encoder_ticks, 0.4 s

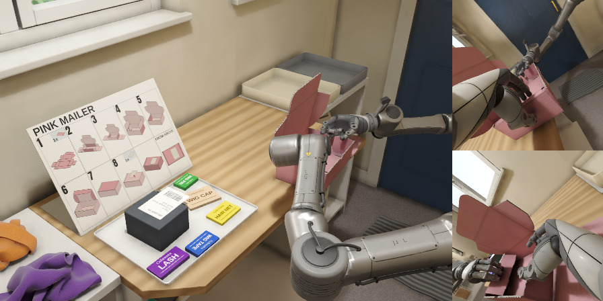R joints 24 63 -35 110 -56 11 -148, 587 -144 879, 4 100 -7, 100 -5 -8, 32, tips 13 17 134, 16 85 136, 7 47 80, -11 43 72. L joints 63 61 -49 119 107 -47 -27, 574 66 860, 9 -34 -94, -2 94 -34, 40, tips 14 -22 134, 25 -79 135, 7 -79 135, -11 -79 131. Torso joints 510. Base. Camera 169 1100 1591, 48 -71 -52, -83 -56 0
2326,2766,1655,3305,1412,2177,359,32,13,17,134,16,85,136,7,47,80,-11,43,72,2759,2745,1493,3402,3270,1516,1736,40,14,-22,134,25,-79,135,7,-79,135,-11,-79,131,510,0,0,2048

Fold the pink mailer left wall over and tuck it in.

2326,2765,1656,3304,1412,2178,358,33,13,16,134,16,86,136,7,47,80,-11,43,72,2784,2742,1472,3403,3246,1491,1763,37,15,-25,134,25,-80,135,6,-79,135,-11,-74,131,509,0,0,2048
